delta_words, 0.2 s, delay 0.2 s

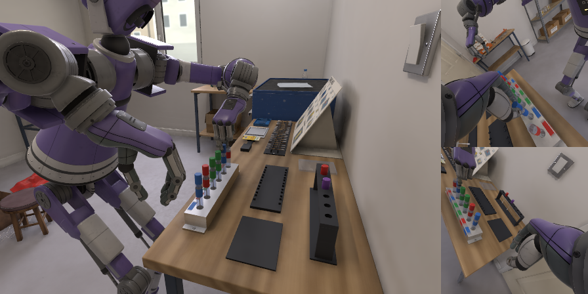R -110 206 332, 0 100 0, 98 0 19, 19, tips 15 30 125, 21 64 125, 4 64 125, -12 64 122. L 4 260 663, -1 100 -2, 48 2 88, 3, tips 15 -34 124, 16 -60 125, 7 -44 63, -10 -42 56. Base. Camera 1190, -1 37 93, 100 2 0

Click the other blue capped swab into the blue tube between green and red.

R right 0 open 1t500500500i500500500m500500500r500500500 L down 5 close 3t502483494i503517494m500500500r500501501
